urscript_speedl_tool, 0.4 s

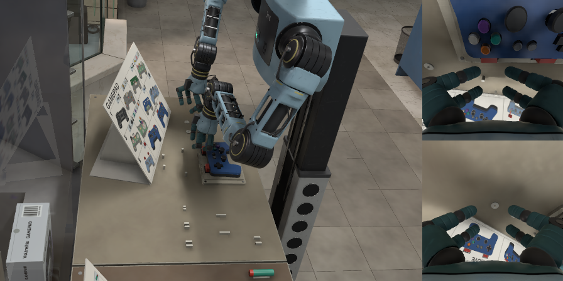R 48 1018 1595, -14 98 -11, 62 0 -79, 44, tips 19 -30 114, 19 30 114, -19 30 114, -19 -30 114. L 81 1029 1387, -21 98 -3, 14 0 -99, 32, tips 19 24 109, 19 -24 109, -19 -24 109, -19 24 109. Base. Camera 1069, 7 58 81, 99 -12 0

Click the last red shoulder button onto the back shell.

speedl(in_tool([0.000, 0.000, 0.000, 0.00, 0.00, 0.00]), a=5) # right
rq_move(154) # right
set_thumb([0.000, 0.000, 0.000]) # right
set_index([0.000, 0.000, 0.000]) # right
set_middle([0.000, 0.000, 0.000]) # right
set_ring([0.000, 0.000, 0.000]) # right
speedl(in_tool([-0.057, 0.195, -0.030, 0.00, 0.03, -0.02]), a=5) # left
rq_move(124) # left
set_thumb([0.000, 0.028, 0.022]) # left
set_index([0.000, -0.036, 0.028]) # left
set_middle([0.000, -0.034, 0.028]) # left
set_ring([0.000, 0.036, 0.028]) # left
set_base([0.000, 0.000, 0.000])
